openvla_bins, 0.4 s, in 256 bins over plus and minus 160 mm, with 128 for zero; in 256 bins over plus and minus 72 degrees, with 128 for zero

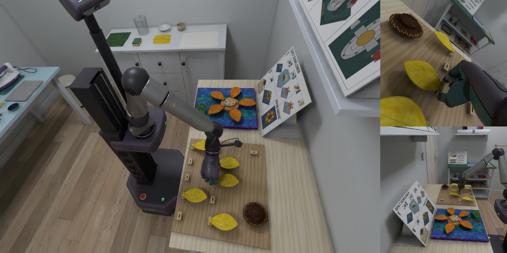R 110 237 881, 10 65 75, -19 75 -63, 6, tips 15 31 124, 15 61 126, 6 44 74, -10 41 66, -21 40 59. Base. Camera 883, -11 -62 -78

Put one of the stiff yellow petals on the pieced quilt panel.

128 128 128 128 128 128 0 129 134 126 130 121 125 128 128 126 128 128 126 128 128 127 128 128 128
